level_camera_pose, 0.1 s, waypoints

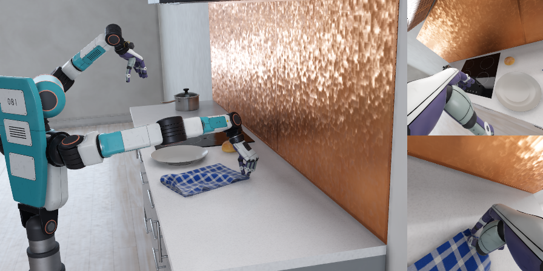R 140 677 1916, -20 97 12, 85 24 -48, 0, tips 15 37 122, 16 58 121, 6 36 85, -9 30 75, -19 32 68. L -310 301 2175, 0 100 0, -56 0 -83, 93, tips 15 10 122, 21 -103 119, 4 -105 123, -13 -106 119, -28 -102 98. Camera 1615, -1 26 97, 100 5 0
R535669729480597512585524452000t500500500i500500500m500500500r500500500l500500500 L423575794500600500444500417093t500500500i500500500m500500500r500500500l500500500

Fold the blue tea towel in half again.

R536669728486599508586516452004t499493500i499507501m500501502r500501502l500501502
